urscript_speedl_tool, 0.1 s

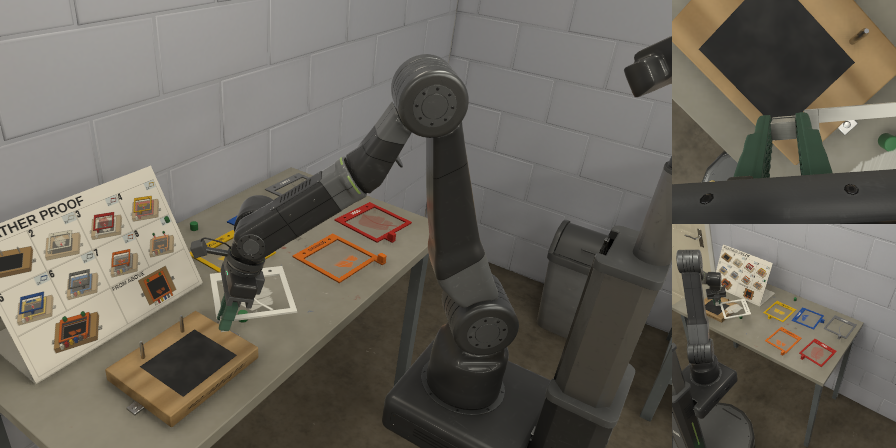R -171 745 882, -29 95 -8, -26 0 97, 19. Base. Camera 863, 3 51 86, 100 -6 0

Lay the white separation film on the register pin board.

speedl(in_tool([0.077, -0.109, 0.019, 0.35, 0.02, -0.99]), a=5)
rq_move(254)
set_base([0.000, 0.000, 0.00])
